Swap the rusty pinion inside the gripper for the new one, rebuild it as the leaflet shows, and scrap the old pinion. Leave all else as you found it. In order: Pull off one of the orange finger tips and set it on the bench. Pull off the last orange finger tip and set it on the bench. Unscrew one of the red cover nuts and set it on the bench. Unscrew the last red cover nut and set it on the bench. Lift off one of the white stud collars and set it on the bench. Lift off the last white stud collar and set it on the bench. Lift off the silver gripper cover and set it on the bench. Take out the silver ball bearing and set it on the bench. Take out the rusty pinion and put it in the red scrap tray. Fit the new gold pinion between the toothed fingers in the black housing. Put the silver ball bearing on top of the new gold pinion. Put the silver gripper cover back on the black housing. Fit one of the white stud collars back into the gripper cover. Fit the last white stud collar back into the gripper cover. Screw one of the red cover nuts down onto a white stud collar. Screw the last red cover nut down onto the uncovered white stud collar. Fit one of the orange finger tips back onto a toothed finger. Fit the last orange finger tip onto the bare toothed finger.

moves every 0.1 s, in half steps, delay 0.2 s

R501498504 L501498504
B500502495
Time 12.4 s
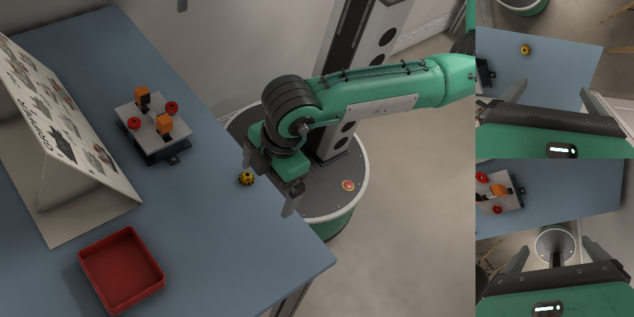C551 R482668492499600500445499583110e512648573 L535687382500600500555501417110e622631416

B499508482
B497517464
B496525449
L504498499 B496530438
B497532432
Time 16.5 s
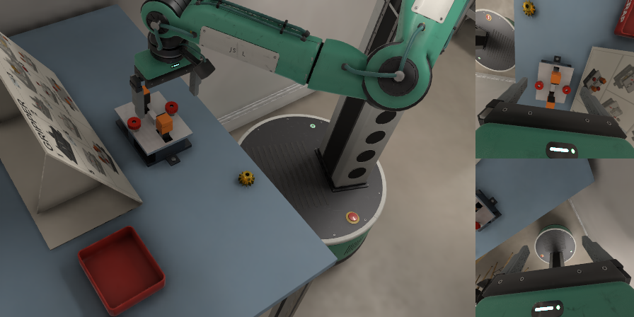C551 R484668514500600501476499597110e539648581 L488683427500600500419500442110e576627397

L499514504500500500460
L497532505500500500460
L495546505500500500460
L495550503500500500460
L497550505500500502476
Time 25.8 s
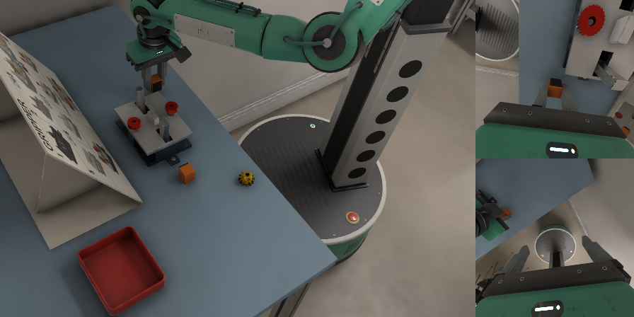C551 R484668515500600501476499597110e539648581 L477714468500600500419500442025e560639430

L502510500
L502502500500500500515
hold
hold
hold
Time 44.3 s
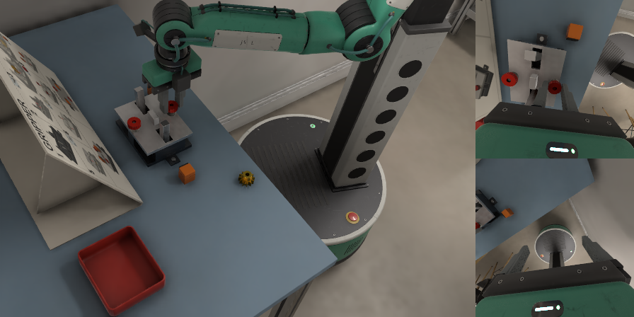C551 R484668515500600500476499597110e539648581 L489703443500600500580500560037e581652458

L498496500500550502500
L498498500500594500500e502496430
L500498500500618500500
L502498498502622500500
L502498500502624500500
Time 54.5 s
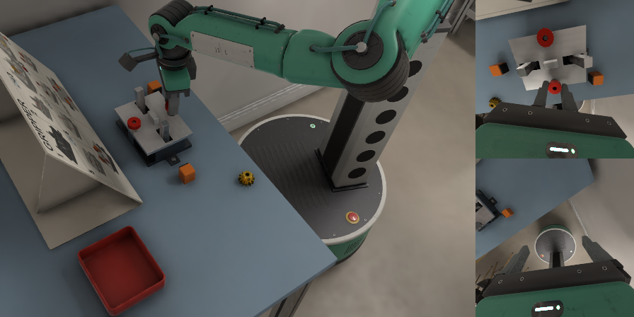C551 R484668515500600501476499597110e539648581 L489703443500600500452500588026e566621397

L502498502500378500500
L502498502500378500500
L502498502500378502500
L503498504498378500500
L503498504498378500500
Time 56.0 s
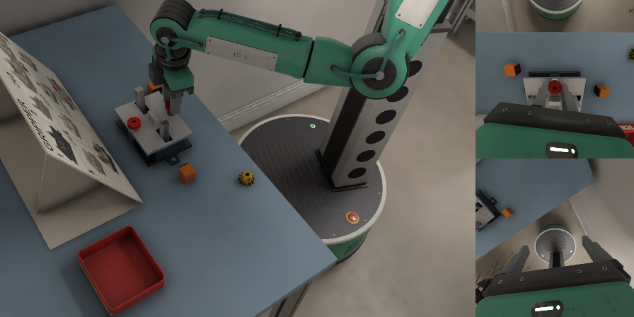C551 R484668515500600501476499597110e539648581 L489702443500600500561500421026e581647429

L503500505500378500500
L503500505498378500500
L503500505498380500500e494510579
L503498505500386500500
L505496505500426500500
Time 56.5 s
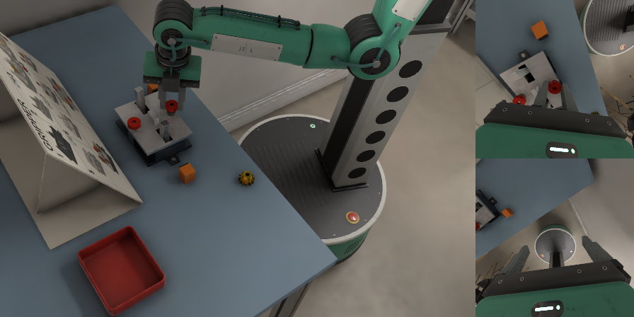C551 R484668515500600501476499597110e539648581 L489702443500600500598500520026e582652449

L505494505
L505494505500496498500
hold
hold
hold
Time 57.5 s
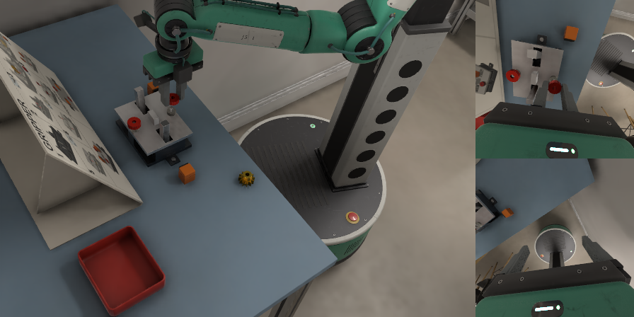C551 R484668515500600500476499597110e539648581 L489694444500600500586500550026e580652455

L474482530502600500500
L476494532502600500500
L476496534500600500500
L476496532500598500500
L476498532502600500500
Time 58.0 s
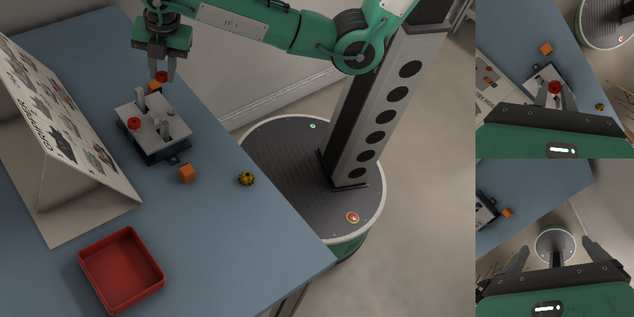C551 R484668515500600501476499597110e539648581 L482689453500600500594500465026e573648441

L476498532502600500500e461472459
L476502532502598500500e460470463
L476514532502600500500
L476530532502598500500
L476538534500598500500
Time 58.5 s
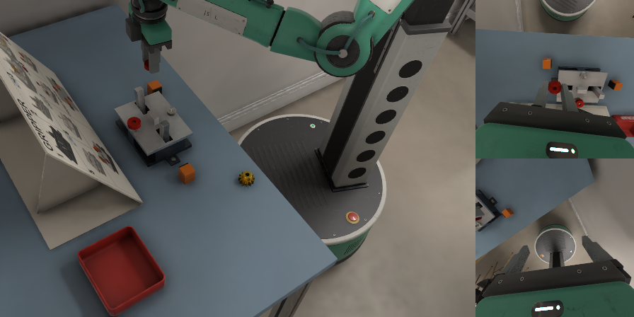C551 R484668515500600501476499597110e539648581 L475691461500600500531500405026e564641432

L476542534500598500500
L476544534500600500500
L476544532502598500500
L479546529502590502500
L484546522500578502500
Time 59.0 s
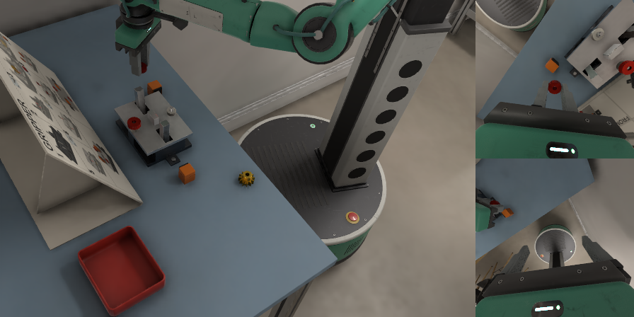C551 R484668515500600501476499597110e539648581 L469703470501600500445500416026e553635432

L491542514500548502500
L497532507500518500500
L500518502
hold
hold
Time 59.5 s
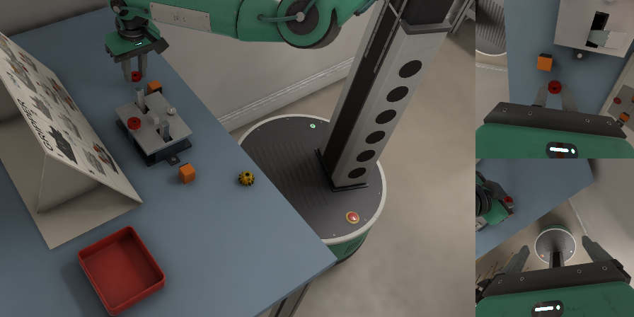C551 R484668515500600501476499597110e539648581 L466713473500600500418500442026e548633437

hold
L504510501
L504520501
L502524502
L502518500
L502510500
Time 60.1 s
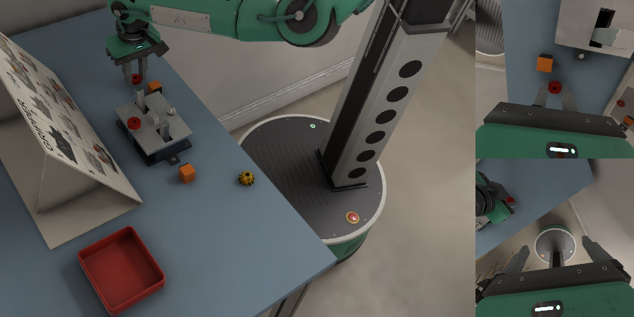C551 R484668515500600501476499597110e539648581 L466716473500600500419500442026e548634438

L502502500500500502514
hold
hold
hold
hold
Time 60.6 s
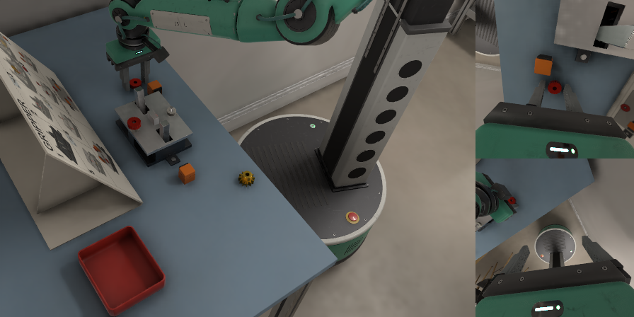C551 R484668515500600500476499597110e539648581 L466718473500600500419500442040e548634439

hold
L502476500
L504454497
L503430487500506500500
L505416474500512500500
L505406456500522500500
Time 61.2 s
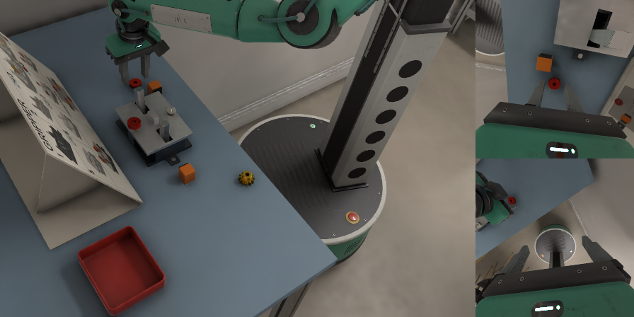C551 R484668515500600500476499597110e539648581 L466710472500600500418500443040e550633434

L510412439500530498500
L511428418500542498500e508464419
L514450403500550498500
L514472391500554500500
L516494390502554498500
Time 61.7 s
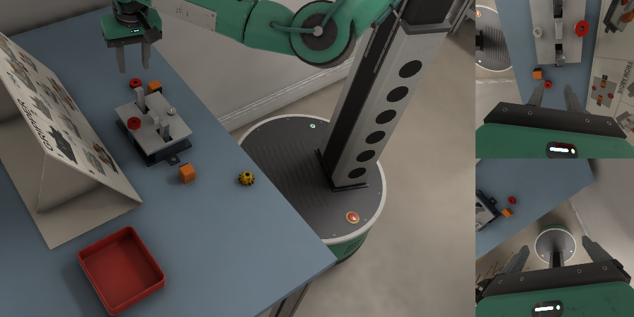C551 R484668515500600500476499597110e539648581 L468690454500600500404499471040e552626415

L514516399500550498500
L513536414500544500500
L509552447500528500500
L505556476500512500500
L503546495500504500500
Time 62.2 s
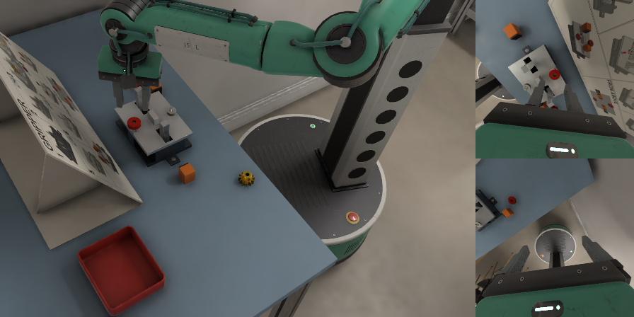C551 R484668514500600501476499597110e539648581 L470696430500600500401500511040e558622403

L502530502
L501514504
L502504502498500500460
hold
hold
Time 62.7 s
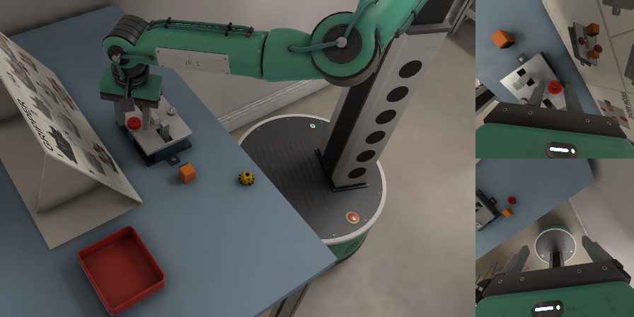C551 R484668515500600501476499597110e539648581 L471704430500600500401500513040e557623406

hold
hold
hold
L502496502500452502500
L502496502500406502500
L502496502500384502500
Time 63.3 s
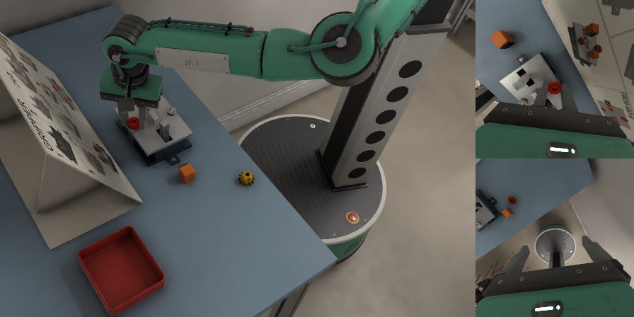C551 R484668515500600501476499597110e539648581 L470704430500600500400500501026e558624406

L502496502500382502500
L503496504500380502500
L503496504498382500500
L503496504498382500500
L503496504498384500500
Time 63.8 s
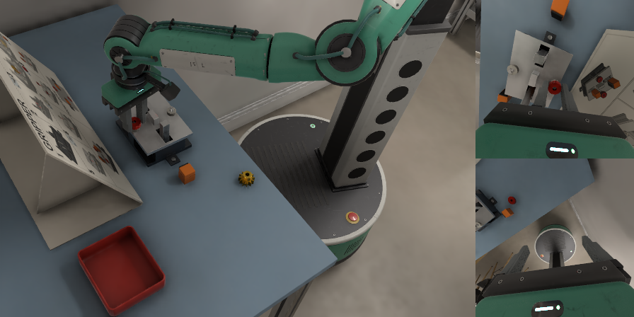C551 R484668515500600501476499597110e539648581 L471704430500600500450500413026e561631413

L503496504498382502500
L503498504498382502500e503520532
L503498504500384500500
L503498504500384500500
L503498504500384500500
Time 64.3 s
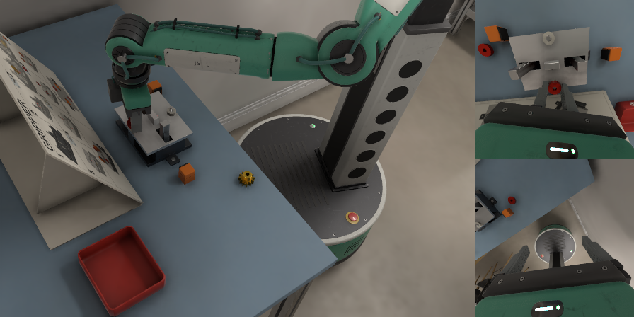C551 R484668515500600501476499597110e539648581 L471704430500600500551500414026e563637421

L503498504500382500500
L503498504500382500500
L503498504500382500500
L503498504498382500500
L503498504498382500500e491508547
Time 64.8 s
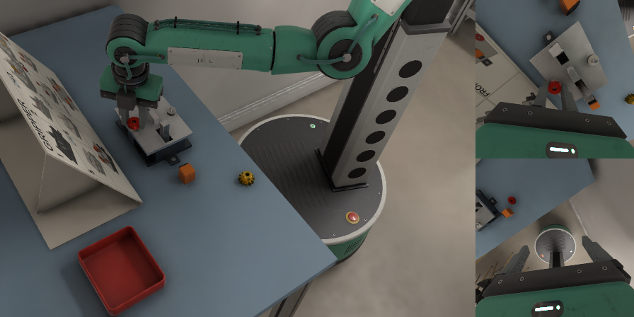C551 R484668515500600501476499597110e539648581 L470704430500600500600500503026e564642433

L503498504500382500500
L503498504500390502500
L503498505500428500500
L503498505500472500510
hold
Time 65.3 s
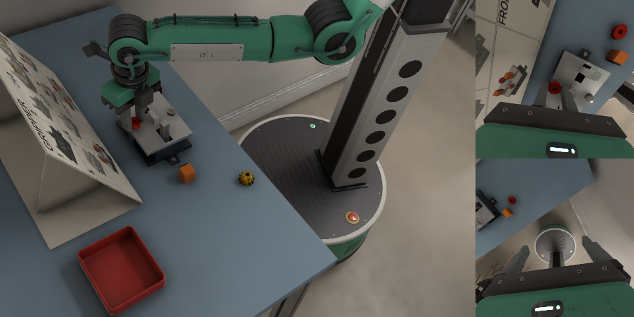C551 R484668515500600501476499597110e539648581 L470704430500600500557500582026e562644445

hold
hold
L500498502500510500500
L500498500500550500500
L502498498500594500500e502492453
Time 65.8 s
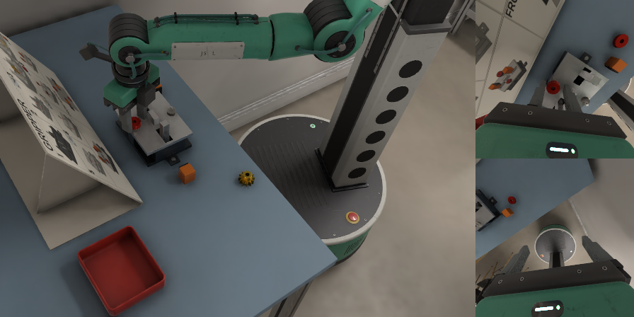C551 R484668515500600501476499597110e539648581 L470704430500600500557500582036e562644445

L504496497500618500500
L504498499500622500500
L502496500502620500500
L502498500502622500500
L500496500502622500500e493476448
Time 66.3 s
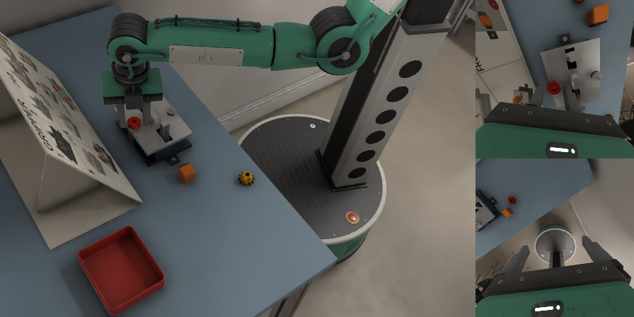C551 R484668515500600501476499597110e539649581 L470704430500600499600500499036e564642432

L502498502502624500500
L502496500500624500500
L502498502500624500500
L500496500502622500500
L502496500502620498500
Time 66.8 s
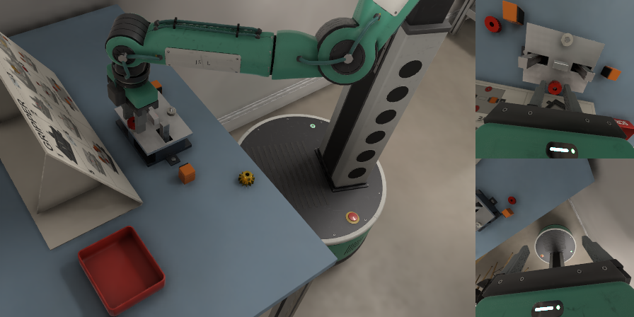C551 R484668515500600501476499597110e539648581 L470704430500600499543500410036e563636420

L502498502500622500500
L502498502500622500500
L502498502500622500500
L502496500500622500500
L502496500500624500500
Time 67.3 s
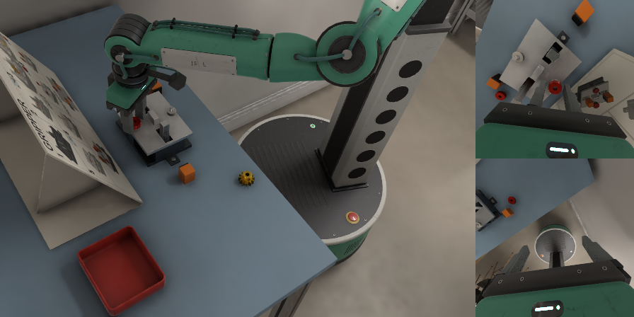C551 R484668515500600501476499597110e539648581 L471704430500600500440500420036e560630412

L500496502500624498500
L500498502500622498500e479470480
L502498502500622500500
L502496500500620500500
L502496502500622500500
